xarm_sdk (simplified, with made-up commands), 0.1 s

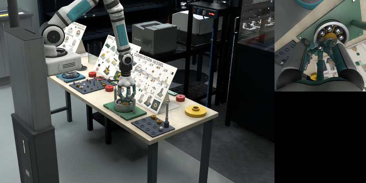R 436 -135 945, 0 -1 -100, 100 3 0, 19, tips 0 -17 146, 16 -5 146, 10 14 146, -11 14 147, -17 -5 145. Base. Camera -777 -1733 1855, 58 71 -40, 78 -63 1
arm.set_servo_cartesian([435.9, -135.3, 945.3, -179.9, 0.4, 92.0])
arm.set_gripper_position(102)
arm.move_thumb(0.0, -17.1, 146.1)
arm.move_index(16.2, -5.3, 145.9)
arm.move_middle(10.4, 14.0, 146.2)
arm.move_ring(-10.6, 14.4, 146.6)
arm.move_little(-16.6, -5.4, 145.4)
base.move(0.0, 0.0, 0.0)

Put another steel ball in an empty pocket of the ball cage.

arm.set_servo_cartesian([435.6, -135.3, 926.5, -180.1, 0.3, 91.9])
arm.set_gripper_position(22)
arm.move_thumb(0.0, -4.3, 139.5)
arm.move_index(-0.6, -0.3, 136.2)
arm.move_middle(0.5, 0.3, 136.4)
arm.move_ring(0.4, -1.4, 135.7)
arm.move_little(-1.9, -0.6, 136.7)
